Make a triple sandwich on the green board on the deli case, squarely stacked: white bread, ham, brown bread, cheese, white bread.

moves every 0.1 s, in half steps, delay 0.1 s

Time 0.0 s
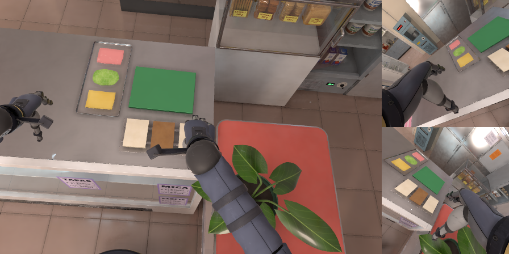C565 R513691325500600500502500600096t515488623i521606624m504606625r487607622l472604602e555648232 L406705348500600500498500400096t515512623i521394624m504394625r487393622l472396602e354713298

hold
R500496500 L500496500
R500484500e500484500 L500484500e500484500
R500468500e500466500 L500468500e500468500
R500454498e500456500 L500454498e500456500
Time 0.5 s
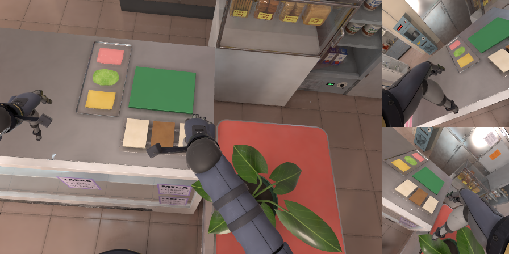C565 R513687325500600500502500600096t515488623i521606624m504606625r487607622l472604602e555645232 L406701348500600500498500400096t515512623i521394624m504394625r487393622l472396602e354709298

R500446498e498454500 L500446498e502450502
R500450500e498456500 L500448500e502452502
R500460500e500460500 L500458500e500460500
R500462500e500460500 L500462500e498462500
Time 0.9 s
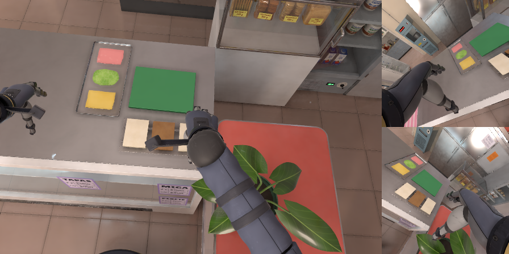C565 R513676325500600500502500600096t515488623i521606624m504606625r487607622l472604602e554635232 L406690348500600500498500400096t515512623i521394624m504394625r487393622l472396602e354699298

R500460500e500460500 L498460500e498460500
R500460498e500460500 L498460500e500460500
R500464498e502462500 L500464500e498462500
R500472500e502464502 L500474500e496470499
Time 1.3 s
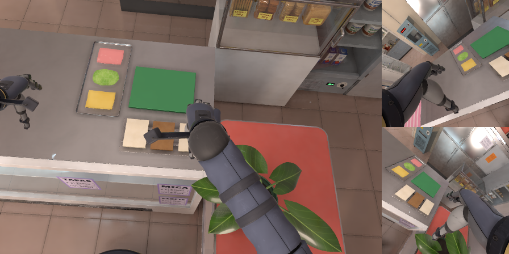C565 R513667325500600500502500600096t515488623i521606624m504606625r487607622l472604602e554626232 L406682348500600500498500400096t515512623i521394624m504394625r487393622l472396602e354690298

Re502478502 L500488500
L500498500
hold
hold
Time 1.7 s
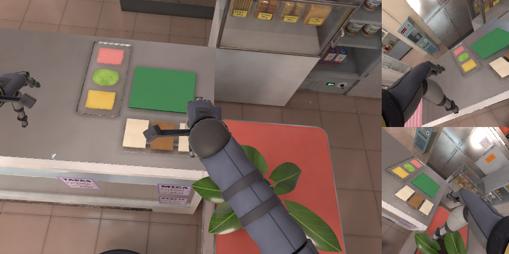C565 R513666325500600500502500600096t515488623i521606624m504606625r487607622l472604602e555623232 L405680348500600500498500400096t515512623i521394624m504394625r487393622l472396602e353688298

hold
hold
B504500493
B512500481
B521499467
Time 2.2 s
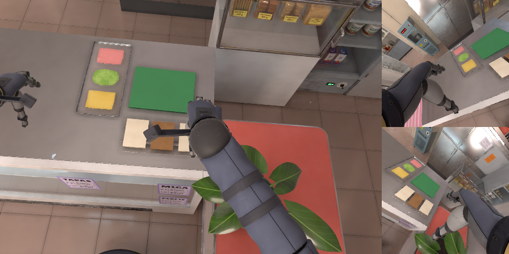C565 R514665325500600500503500600096t515488623i521606624m504606625r487607622l472604602e555623231 L407680349500600500497500400096t515512623i521394624m504394625r487393622l472396602e356688302

R505504507 L507504509 B529499454
R507504507 B536498444
R506502503 B540498436
B543497431
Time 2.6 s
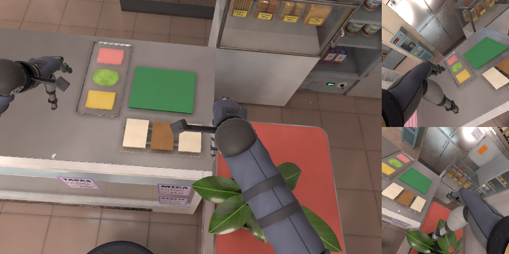C565 R534666326500600500518500598096t515488623i521606624m504606625r487607622l472604602e560623226 L432680367500600500481500402096t515512623i521394624m504394625r487393622l472396602e376688330

B545497428
L502498498 B545497430
B542497435
B537498441
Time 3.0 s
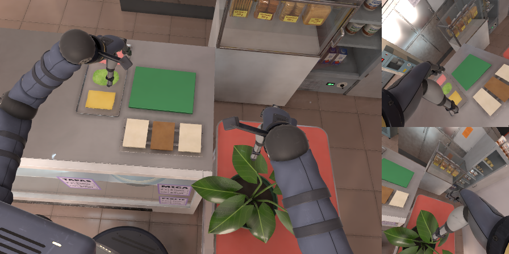C565 R561666321500600500539500592096t515488623i521606624m504606625r487607622l472604602e565623218 L471680383500600500460500408096t515512623i521394624m504394625r487393622l472396602e407688359

B531498451
B524499462
L493496495 B516499476
R494496499 B507499490
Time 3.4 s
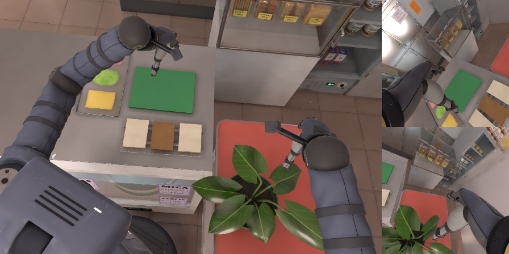C565 R578666316500600500552500586096t515488623i521606624m504606625r487607622l472604602e567623213 L497680389500600500448500415096t515512623i521394624m504394625r487393622l472396602e427688373

R492498501 L492498499
hold
hold
hold
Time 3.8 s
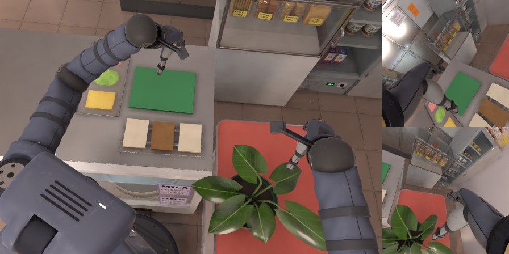C565 R578666315500600500552500585096t515488623i521606624m504606625r487607622l472604602e567623214 L497680390500600500447500415096t515512623i521394624m504394625r487393622l472396602e428688373

hold
hold
hold
hold
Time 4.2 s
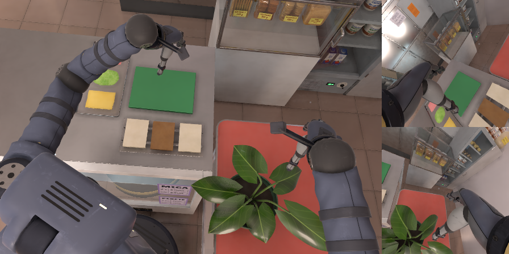C565 R579666315500600500553500585096t515488623i521606624m504606625r487607622l472604602e567623214 L498680390500600500447500415096t515512623i521394624m504394625r487393622l472396602e428688373

B500500500
Li501500500r500507501l500501500
Li502500500m501500500r500533498l502518507
Lm502500500r502562474l505549500
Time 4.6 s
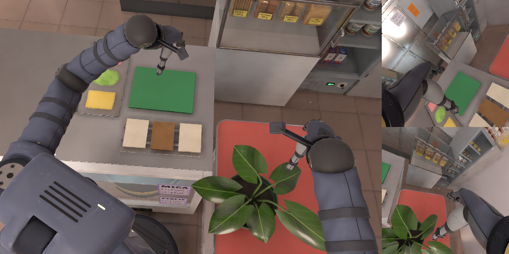C565 R578666315500600500553500585096t515488623i521606624m504606625r487607622l472604602e567623214 L498680390500600500447500415096t515512623i522394624m504394625r488397622l472397603e428688373

Li502500500r502556453l507563475
Lr503533451l505546453
Lr502508471l503518460
Ll500501479
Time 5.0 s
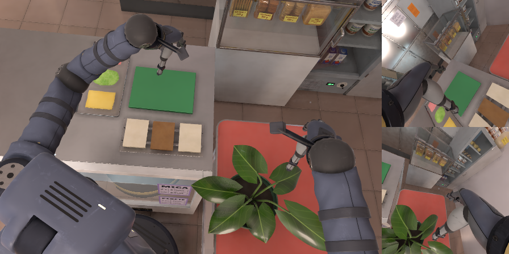C565 R578666315500600500553500585096t515488623i521606624m504606625r487607622l472604602e567623214 L498680390500600500447500415096t515512623i524395624m506394625r490460575l478463572e428688373

Ll501500496
L498504498500502500500t500495501i500506501m500505500r500499496l501499497
L493512495500504500500e484504502
L485522490500508500500m500505500l500499498e464506505
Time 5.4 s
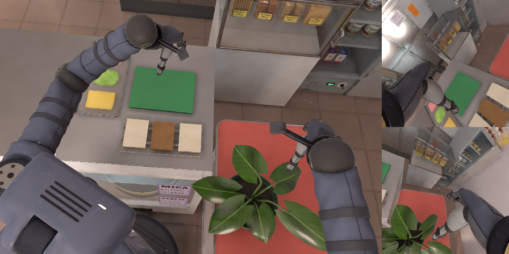C565 R579666315500600500553500585096t515488623i521606624m504606625r487607622l472604602e567623214 L498681389500600500446500416096t515510624i524398625m506396625r490460568l479462561e426688373

L476534483500516500500t500494501i500502500m500501500l500500499e442510506
L469544478500524500500t500499500i500499500m500502500e420504507
L464556473500530500500i500499500e407514500
L460564469498534498500e416534491
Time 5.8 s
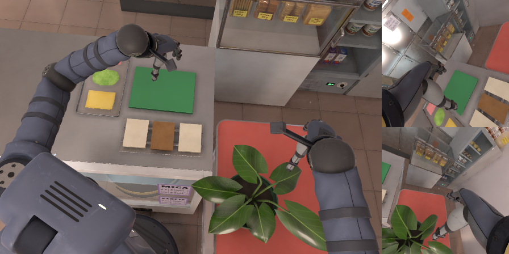C565 R578666315500600500553500585096t515488623i521606624m504606625r487607622l472604602e567623214 L492689385500600501435500424090t515505624i524400625m506399625r490460566l479461560e410690374

L459570465498536500500t500501500e421546484
L459576465498538500500
L459576467500538500500
L458578469500536500500e423546466
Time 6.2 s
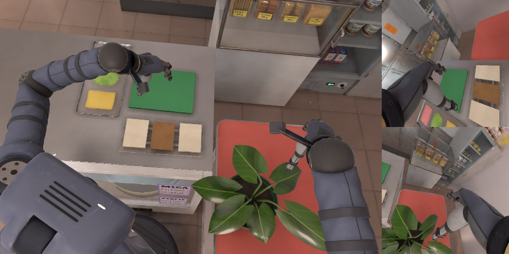C565 R578666315500600500553500585096t515488623i521606624m504606625r487607622l472604602e567623214 L483706378500600500416500445092t515507624i524400625m506400625r490460566l479461560e392701369

L460578473498536500500e427540463
L462582475498538500500e428534459
L466584474500538500500e432524459
L469584476500536500500
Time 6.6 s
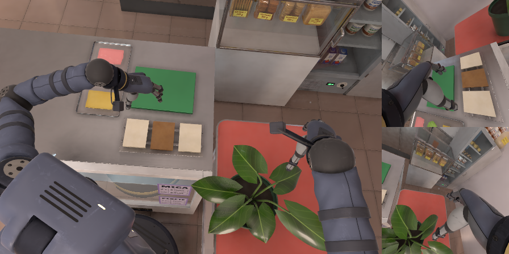C565 R578666315500600500553500585096t515488623i521606624m504606625r487607622l472604602e567623214 L474724372500600500404500472091t515506624i524400625m506400625r490460566l479461560e377708361

L471580478498534500500
L473572479498532500500
L480564483500528500500
L484554486500522500500
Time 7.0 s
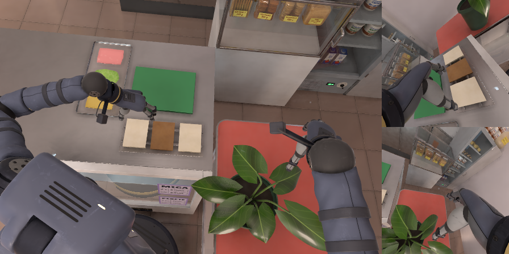C565 R578666315500600500553500585096t515488623i521606624m504606625r487607622l472604602e567623214 L468741367500600500400500497091t515506624i524400625m506400625r490460566l479461560e368710354

L486546488500514500500
L489536489500508500500
L491526493
L496514497
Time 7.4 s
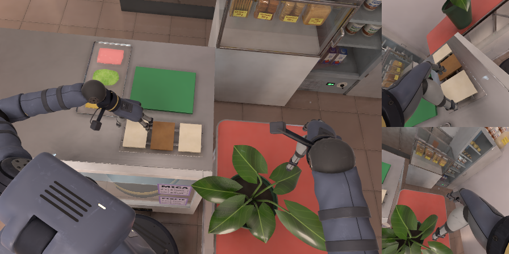C565 R578666315500600500553500585096t515488623i521606624m504606625r487607622l472604602e567623214 L465750364500600500400500507091t515506624i524400625m506400625r490460566l479461560e365711352

L498506500
hold
L500500500
hold
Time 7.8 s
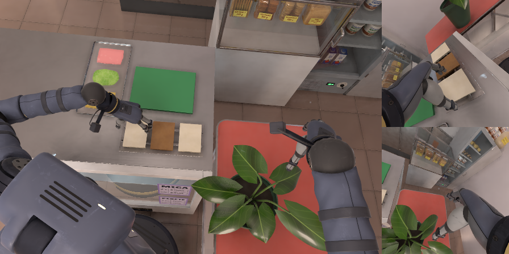C565 R578666315500600500553500585096t515488623i521606624m504606625r487607622l472604602e567623214 L465751364500600500400500507091t515506624i524400625m506400625r490460566l479461560e364711351

L502504498500502500500
L504516497
L504528499
L504540501500502500500
L504542501
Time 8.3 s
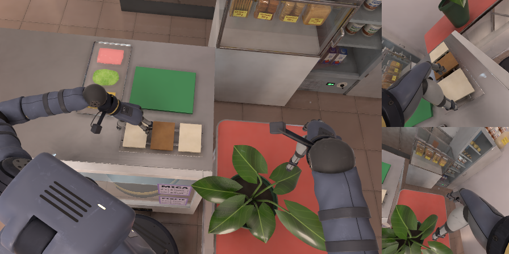C565 R578666315500600500553500585096t515488623i521606624m504606625r487607622l472604602e567623214 L466756364500600500400500508091t515506624i524400625m506400625r490460566l479461560e365713351

L502536500
L500528498
L500520498
L500510500
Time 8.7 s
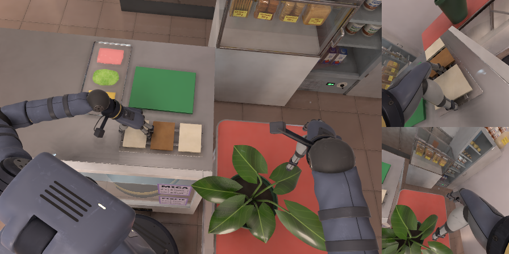C565 R578666315500600500553500585096t515488623i521606624m504606625r487607622l472604602e567623214 L466763364500600500400500509091t515506624i524400625m506400625r490460566l479461560e366716349

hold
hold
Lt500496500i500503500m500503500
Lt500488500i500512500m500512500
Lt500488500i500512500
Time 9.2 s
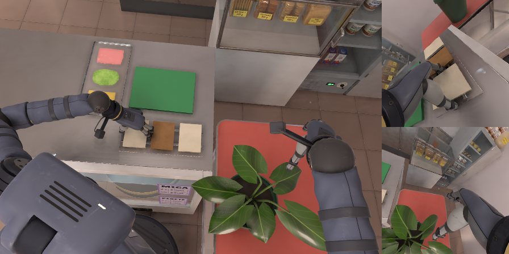C565 R578666315500600500553500585096t515488623i521606624m504606625r487607622l472604602e567623214 L466764364500600500400500508083t515502625i524404626m506404625r490460566l479461560e366716349

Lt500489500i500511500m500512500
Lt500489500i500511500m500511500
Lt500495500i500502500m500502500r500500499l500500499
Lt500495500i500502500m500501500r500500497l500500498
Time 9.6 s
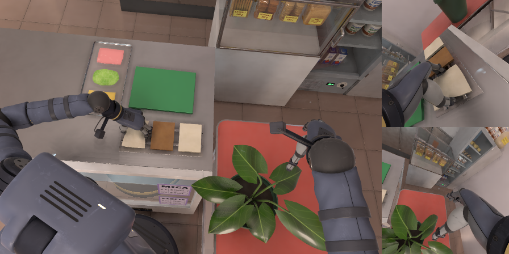C565 R578666315500600500553500585096t515488623i521606624m504606625r487607622l472604602e567623214 L466764364500600500400500508057t515489625i524417626m506418625r490460566l479461560e366716349

Lt500496500i500501500m500501500l500500497
Lr500500497
Lr500500498l500499498
L500496500t500498500i500502500m500502500r500499498
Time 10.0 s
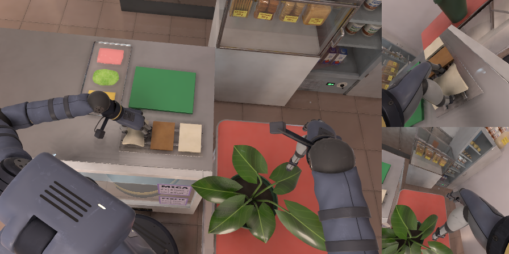C565 R578666315500600500553500585096t515488623i521606624m504606625r487607622l472604602e567623214 L466764364500600500400500508053t515486625i524418626m506418625r490460563l479461557e366716349

L500488498i500502500m500502500
L500474498r500499500
L500464500i500502500m500502500l500500501
L500452502
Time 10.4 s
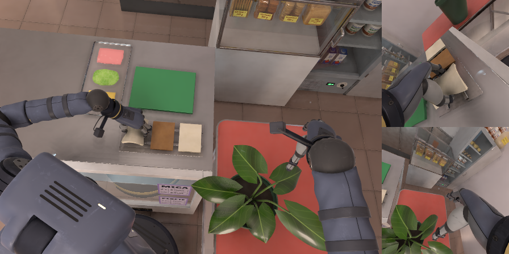C565 R578666315500600500553500585096t515488623i521606624m504606625r487607622l472604602e567623214 L466759364500600500400500508051t515485625i524420626m506420625r490459562l479460556e366714350

L501440508t500499500r500500501
L512446531i500501500
L528460557r500501501
L541478579m500501500l501501501
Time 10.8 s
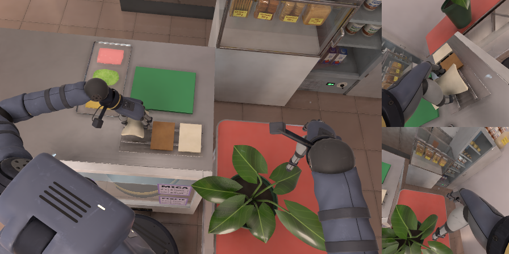C565 R578666315500600500553500585096t515488623i521606624m504606625r487607622l472604602e567623214 L469748371500600500400500508049t515485625i524421626m506421625r491459563l478460557e370713355

L547492593r500500501
L549500596
L547504595r499500501l500500501
L542508589
